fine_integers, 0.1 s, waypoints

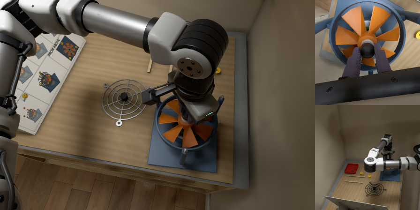R 468 -297 163, 0 0 -100, 86 51 0, 26. Base. Camera 274 -255 605, 44 7 -90, 2 -100 -6
46774,-29699,16342,-15470,-27322,-3,2604,0,0,0

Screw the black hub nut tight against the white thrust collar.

46822,-29623,16335,-21115,-23247,2,3504,56,-66,-5
